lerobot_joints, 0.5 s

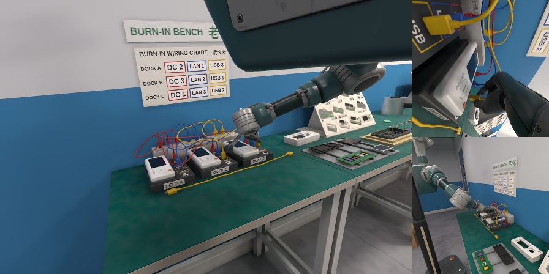R joints 12 62 -51 108 -12 -94 59, 401 -449 75, -19 -75 -64, 93 -35 13, 0, tips 14 37 125, 16 57 126, 6 44 67, -10 41 59, -22 40 54. Torso joints 775. Base. Camera -6 211 345, 70 -64 -31, -69 -72 -7
{"j1.pos": 12.0, "j2.pos": 61.8, "j3.pos": -51.0, "j4.pos": 108.4, "j5.pos": -11.8, "j6.pos": -94.0, "j7.pos": 58.7, "grip.pos": 0, "thumb_x.pos": 14.0, "thumb_y.pos": 36.5, "thumb_z.pos": 125.1, "index_x.pos": 16.0, "index_y.pos": 56.8, "index_z.pos": 126.3, "middle_x.pos": 6.5, "middle_y.pos": 44.0, "middle_z.pos": 66.8, "ring_x.pos": -10.1, "ring_y.pos": 41.5, "ring_z.pos": 59.0, "little_x.pos": -21.8, "little_y.pos": 40.2, "little_z.pos": 53.9, "t1.pos": 774.8, "forward.pos": 0.0, "left.pos": 0.0, "turn_left.pos": 0.0}

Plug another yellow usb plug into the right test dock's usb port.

{"j1.pos": 10.6, "j2.pos": 61.7, "j3.pos": -50.5, "j4.pos": 107.0, "j5.pos": -11.8, "j6.pos": -91.4, "j7.pos": 61.8, "grip.pos": 0, "thumb_x.pos": 15.0, "thumb_y.pos": 45.5, "thumb_z.pos": 122.1, "index_x.pos": 17.0, "index_y.pos": 46.8, "index_z.pos": 123.3, "middle_x.pos": 6.5, "middle_y.pos": 44.0, "middle_z.pos": 66.8, "ring_x.pos": -10.1, "ring_y.pos": 41.4, "ring_z.pos": 58.6, "little_x.pos": -21.5, "little_y.pos": 40.1, "little_z.pos": 54.0, "t1.pos": 774.8, "forward.pos": 0.0, "left.pos": 0.0, "turn_left.pos": 0.0}
